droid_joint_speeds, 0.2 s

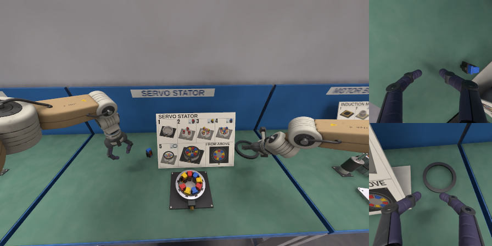R joints 100 48 -122 104 -45 -33 -123, 525 -356 123, 61 -9 -79, -15 -99 0, 38, tips 0 -28 146, 0 27 147. L joints 97 20 -116 58 -72 10 -98, 518 305 109, 9 8 -99, 67 -74 0, 36, tips 0 26 146, 0 -26 147. Torso joints 547. Base. Head -1 37. Camera 106 -1 611, 80 -2 -60, -2 -100 0

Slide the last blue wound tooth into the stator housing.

[0.01, 0.01, 0.00, 0.03, -0.01, -0.02, 0.01, 0.70, 0.000, 0.000, 0.000, 0.000, 0.000, 0.000, 0.01, 0.02, 0.01, 0.05, 0.00, -0.02, 0.02, 0.72, 0.000, 0.000, 0.000, 0.000, 0.000, 0.000, 0.000, 0.162, -0.111, 0.02, 0.00, 0.00]
